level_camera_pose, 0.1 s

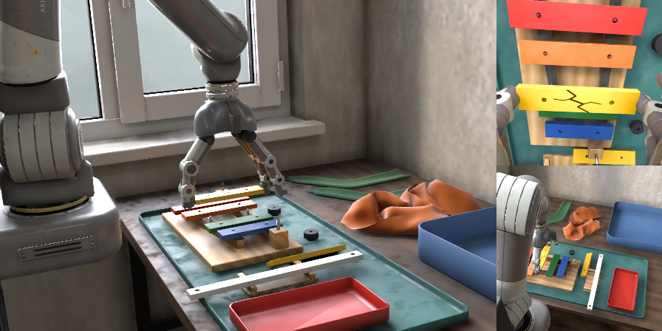R -56 343 1140, 0 100 0, 92 0 39, 131, tips 0 -79 176, 30 95 176, 0 75 179, -30 95 177. Camera 1197, -1 25 97, 100 5 0
R486586535500600500592500539131t500500500i500500500m500500500r500500500

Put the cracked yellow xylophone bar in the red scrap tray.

R486583535500600500592500539116t500528503m500457500
